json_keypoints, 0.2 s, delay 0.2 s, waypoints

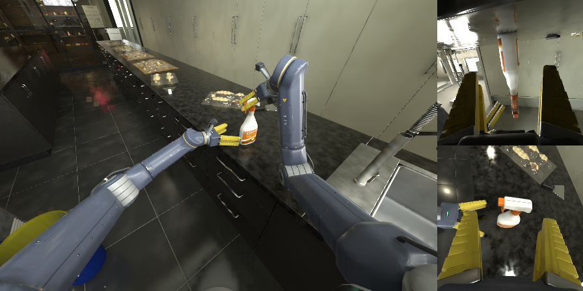R 719 -273 1201, 72 8 -69, 22 -97 13, 110. L 749 -187 1013, 31 -93 -17, 95 32 0, 110. Camera 104 -13 1494, 75 -11 -65, -15 -99 0
{"right": {"points": [632.0, -282.7, 1283.4, 703.9, -210.5, 1192.6, 733.2, -336.3, 1209.1]}, "left": {"points": [711.0, -75.3, 1033.1, 810.3, -166.7, 1012.4, 686.9, -208.1, 1012.7]}}

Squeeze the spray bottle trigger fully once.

{"done": true}
